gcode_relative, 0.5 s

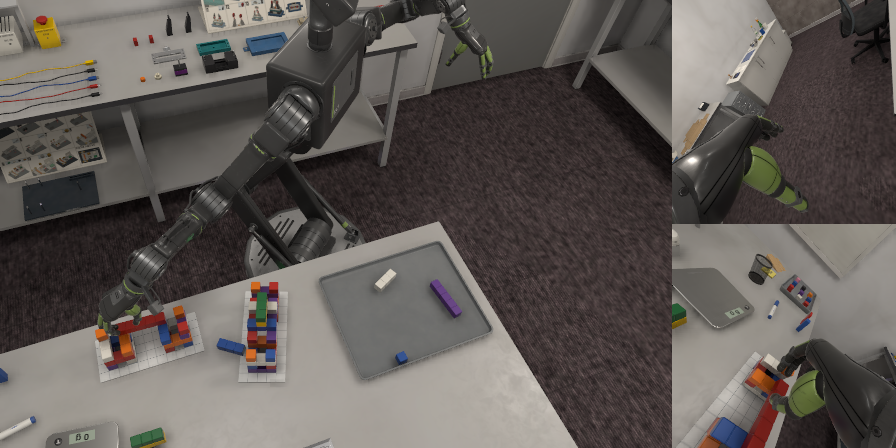R -132 -771 156, 0 -1 -100, -62 -78 1, 33, tips 15 22 124, 23 71 125, 6 71 125, -10 40 66, -21 39 59. L 366 343 367, 0 0 -100, -100 0 0, 96, tips 15 12 123, 21 -106 124, 4 -106 125, -13 -107 122, -28 -104 102. Base. Camera 542 -1142 1469, -21 55 -81, 90 42 6

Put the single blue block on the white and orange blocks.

T1 G91 G1 X128.3 Y58.0 Z28.8 A0.0 B0.1 C17.6 S33.4
T1 M100 (index) 0.0 1.2 0.0
T2 G91 G1 X0.2 Y0.3 Z-0.1
